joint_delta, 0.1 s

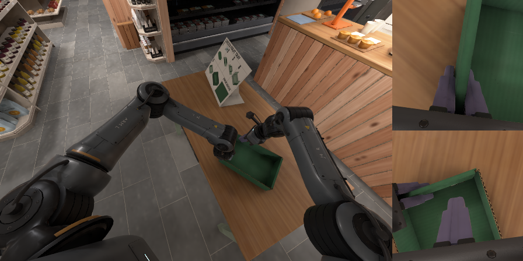R joints 86 -6 -92 36 -70 15 -134, 615 85 113, -1 39 -92, 100 -3 -2, 0. L joints 85 26 -110 98 -64 -32 -13, 540 123 23, 42 6 -90, 12 -99 -1, 13. Torso joints 386. Base. Camera 212 46 706, 40 36 -84, 66 -75 0

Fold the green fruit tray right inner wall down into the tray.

R520406340377549667484500 L506500492503507504503487 B500500500
